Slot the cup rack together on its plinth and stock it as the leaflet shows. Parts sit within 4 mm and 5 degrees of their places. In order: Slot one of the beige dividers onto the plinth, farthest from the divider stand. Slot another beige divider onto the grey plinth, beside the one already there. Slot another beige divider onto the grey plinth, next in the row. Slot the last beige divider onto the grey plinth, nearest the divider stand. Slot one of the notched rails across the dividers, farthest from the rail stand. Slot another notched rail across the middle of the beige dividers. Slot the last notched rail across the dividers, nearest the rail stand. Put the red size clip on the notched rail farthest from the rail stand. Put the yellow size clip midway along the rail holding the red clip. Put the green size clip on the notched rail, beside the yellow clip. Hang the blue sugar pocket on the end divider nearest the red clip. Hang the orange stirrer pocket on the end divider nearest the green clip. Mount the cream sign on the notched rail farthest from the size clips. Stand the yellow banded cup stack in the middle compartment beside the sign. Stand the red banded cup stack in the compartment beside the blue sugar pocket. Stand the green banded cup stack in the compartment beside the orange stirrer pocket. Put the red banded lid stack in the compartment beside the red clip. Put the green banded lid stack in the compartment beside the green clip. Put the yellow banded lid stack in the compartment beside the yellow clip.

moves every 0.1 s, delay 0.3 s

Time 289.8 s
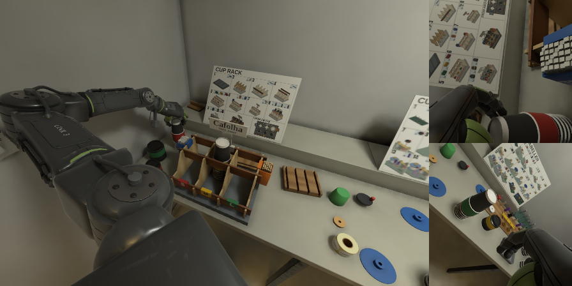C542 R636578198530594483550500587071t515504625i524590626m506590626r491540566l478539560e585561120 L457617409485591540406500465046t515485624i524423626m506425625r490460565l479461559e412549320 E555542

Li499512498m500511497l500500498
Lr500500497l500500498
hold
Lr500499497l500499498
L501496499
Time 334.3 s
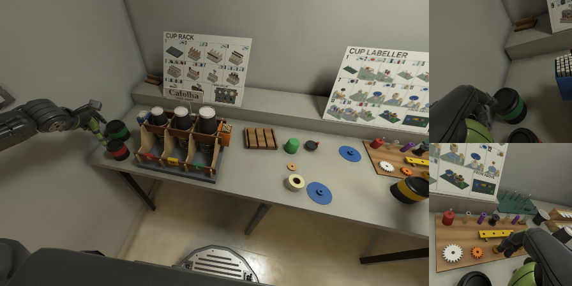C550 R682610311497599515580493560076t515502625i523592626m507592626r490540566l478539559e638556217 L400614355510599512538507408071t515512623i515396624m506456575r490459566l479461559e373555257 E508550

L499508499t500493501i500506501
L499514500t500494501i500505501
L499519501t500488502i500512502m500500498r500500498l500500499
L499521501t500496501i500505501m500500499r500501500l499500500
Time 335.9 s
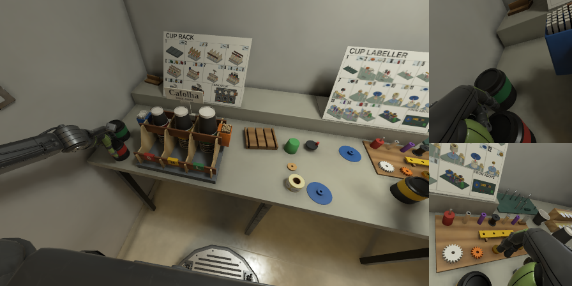C550 R682610311497599515580493560076t515502625i523592626m507592626r490540566l478539559e638556217 L400636355510599512539508408060t515504625i515403626m506457574r490460566l479461560e374560262 E508550

hold
Lt500496500i500504500
hold
Lt500496500i500504500
Lt500496500i500503500
Lt500496500i500503500
Li500503500
Lt500497500i500503500
Lt500497500i500503500
Lt500497500i500503500
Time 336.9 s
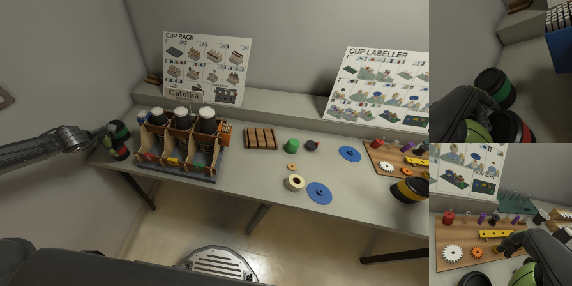C550 R682610311497599515580493560076t515502625i523592626m507592626r490540566l478539559e638556217 L399637355510599512539508408048t515497625i515410626m506457574r490460566l479461560e374560263 E508550

Lt500497500i500504500
Lt500497500
Lt500497500i500499500
Li500502500
Lt500493500i500507500m500500498r500499498l500500498
Lt500490500i500513500m500500497r500500497l501500497
Lm500500497
Lt501489499i501511499m500500497r500500497l501499497
L500497499m500500497r500500497
L500495499m500500497l500500498
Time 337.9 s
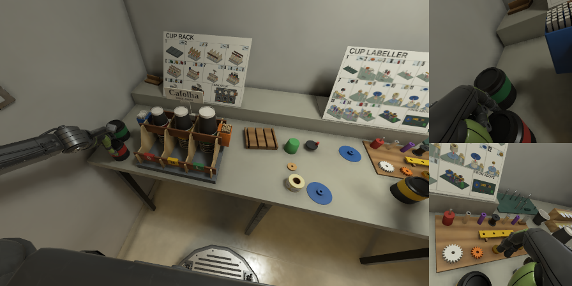C550 R682610311497599515580493560076t515502625i523592626m507592626r490540566l478539559e638556217 L399637355510599512539508408042t515492625i515415626m506457572r490460564l479461558e374560263 E508550

L499489500m500500497r500500497l500500498
L499484499
L499477499m501500497r500500497l500499498
L499470500
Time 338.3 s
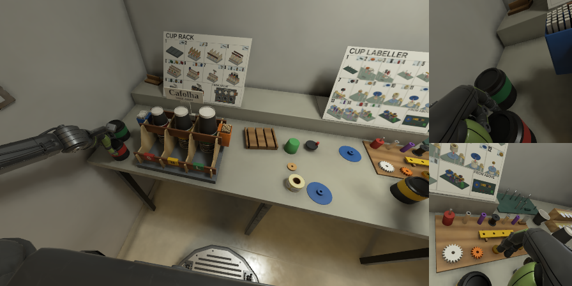C550 R682610311497599515580493560076t515502625i523592626m507592626r490540566l478539559e638556217 L399636355510599512539508408042t515492624i515415625m506456569r491460561l479460555e374560262 E508550

L499466500t500489500m500500497r499499498l500499498
L500466500
L500466500
L501467500m500499499r500498499l500499499
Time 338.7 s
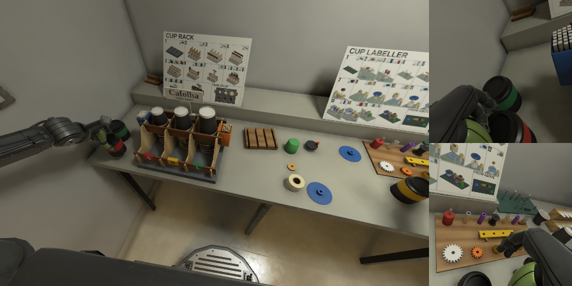C550 R682610311497599515580493560076t515502625i523592626m507592626r490540566l478539559e638556217 L399627355510599513539508408042t515492624i515415625m507456565r491460558l479459553e373558260 E508550

L504468498
L510470497500499499500
L520475496500497499500
L531482494500495500500
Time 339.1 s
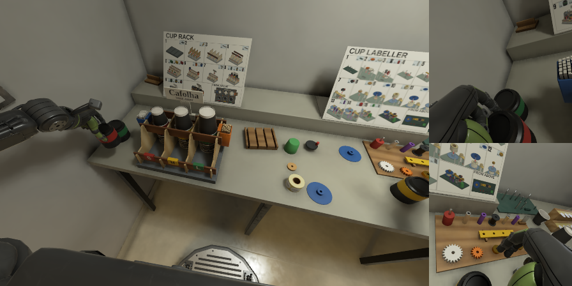C550 R682610311497599515580493560076t515502625i523592626m507592626r490540566l478539559e638556217 L399612356510599513539508408042t515492624i515416625m506456563r490459557l478459551e373555257 E508550

L538487493500494500500
L542490492500493500500e507502525
Re500501499 L543491492499493500500
L542491494500493500500e513502534
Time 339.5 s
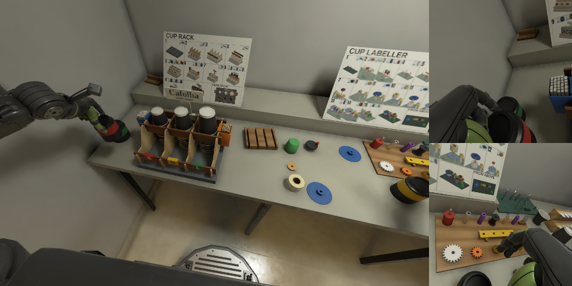C550 R682610312497599515580493560076t515502625i523592626m507592626r490540566l478539559e638556217 L406603354510599513542507410042t515492624i515416625m506455563r490457556l478458551e373555259 E508550

Re500503499 L539496494500494500500
L533498496500495500500e514500530
L526508497499497500500
L519510499500498500500
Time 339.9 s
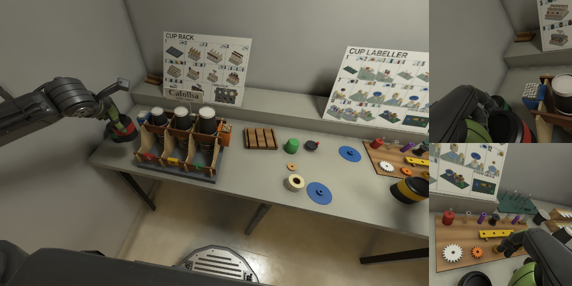C550 R682611311497599515580493560076t515502625i523592626m507592626r490540566l478539559e638556217 L424599351509599514551507414042t515492624i515416625m506455563r490457556l478458551e377558271 E508550

L514517500
L509519502
L506519502
L505517502
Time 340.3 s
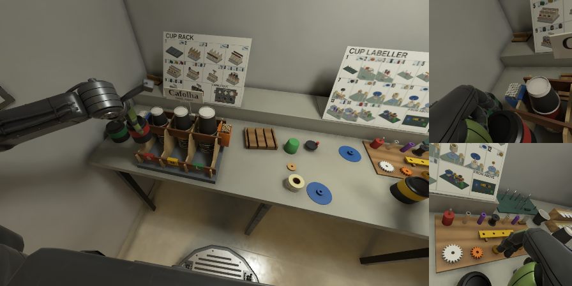C550 R682611311497599515580493560076t515502625i523592626m507592626r490540566l478539559e638556217 L438600350508599515557508418042t515492624i515416625m506455563r490457556l478458551e382559282 E508550

L505514501
L503510501
L501505500
hold
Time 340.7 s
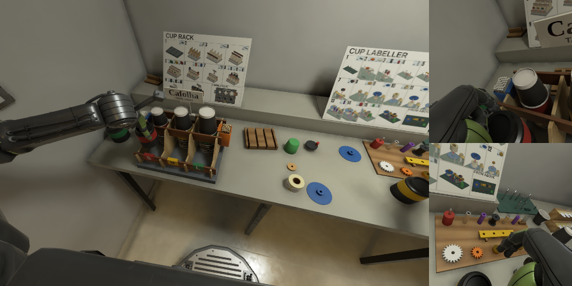C550 R682611311497599515580493560076t515502625i523592626m507592626r490540566l478539559e638556217 L441608351507599514557508418042t515492624i515416625m506455563r490457556l478458551e385562285 E508550

L499500499
hold
hold
hold
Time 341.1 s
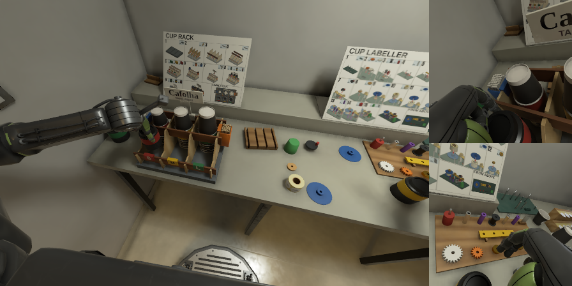C550 R682611311497599515580493560076t515502625i523592626m507592626r490540566l478539559e638556217 L443612352508599514557508418042t515492624i515416625m506455563r490457556l478458551e386563286 E508550

hold
L498499498
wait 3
L499501500
L499505500
L499509500499500500500
L499511500
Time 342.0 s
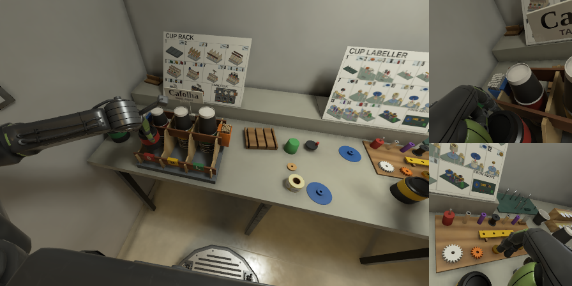C550 R682611311497599515580493560076t515502625i523592626m507592626r490540566l478539559e638556217 L443612352508599514557508418042t515492624i515416625m506455563r490457556l478458551e386563286 E508550

L500513500
L500515500500500500500
L499516500
L499515500
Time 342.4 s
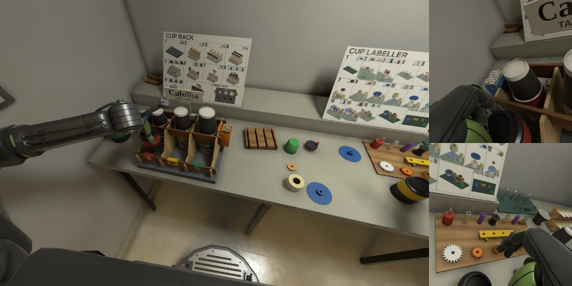C550 R682611311497599515580493560076t515502625i523592626m507592626r490540566l478539559e638556217 L442615352507599513557507418042t515492624i515416625m506455563r490457556l478458551e386565286 E508550

L499515499e502502502
L499513499
L499510500
L499508499
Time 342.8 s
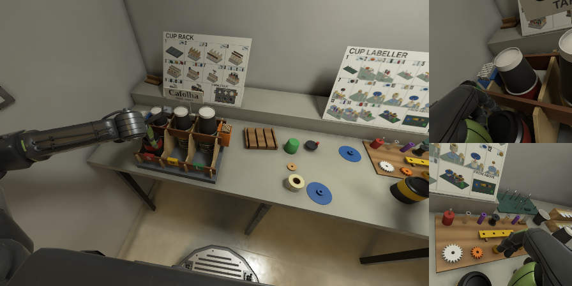C550 R682611311497599515580493560076t515502625i523592626m507592626r490540566l478539559e638556217 L443622352507599513557507418042t515492624i515416625m506455563r490457556l478458551e387567287 E508550

L499506499
L499505499
L499504499
L499503499
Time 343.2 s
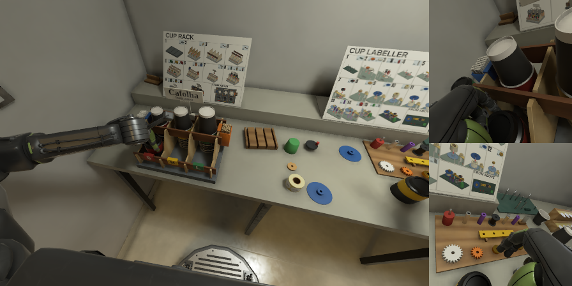C550 R682610311497599515580493560076t515502625i523592626m507592626r490540566l478539559e638556217 L443627352507599513557507418042t515492624i515416625m506455563r490457556l478458551e387568287 E508550

L499502499
hold
hold
hold
